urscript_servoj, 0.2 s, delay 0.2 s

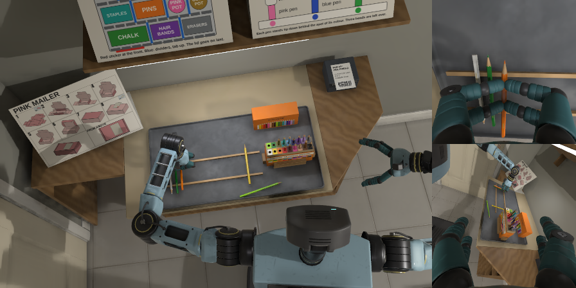R joints 9 61 21 129 -54 80 -156, 356 -180 318, 15 88 -45, 87 10 49, 112, tips 19 -66 131, 19 66 131, -19 66 131, -19 -66 131. L joints 31 77 -37 95 -104 87 -67, 432 467 30, -1 3 -100, 17 -99 -3, 0, tips 19 8 108, 19 -7 108, -19 -7 108, -19 7 108. Torso joints 606. Base. Camera -169 115 1729, 38 12 -92, 6 -99 -10
servoj([0.1635, 1.0703, 0.3726, 2.2600, -0.9475, 1.3993, -2.7269]) # right
rq_move(0) # right
set_thumb([0.019, -0.066, 0.131]) # right
set_index([0.019, 0.066, 0.131]) # right
set_middle([-0.019, 0.066, 0.131]) # right
set_ring([-0.019, -0.066, 0.131]) # right
servoj([0.5399, 1.3384, -0.6399, 1.6554, -1.8093, 1.5143, -1.1774]) # left
rq_move(255) # left
set_thumb([0.019, 0.008, 0.108]) # left
set_index([0.019, -0.007, 0.108]) # left
set_middle([-0.019, -0.007, 0.108]) # left
set_ring([-0.019, 0.007, 0.108]) # left
set_torso([0.606])
set_base([0.000, 0.000, 0.0000])

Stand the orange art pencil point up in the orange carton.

servoj([0.5521, 1.3399, -0.6341, 1.6562, -1.7963, 1.5355, -1.2056]) # left
set_thumb([0.019, 0.004, 0.105]) # left
set_index([0.019, 0.000, 0.103]) # left
set_middle([-0.019, 0.000, 0.103]) # left
set_ring([-0.019, -0.001, 0.102]) # left
set_base([0.000, 0.000, 0.0001])
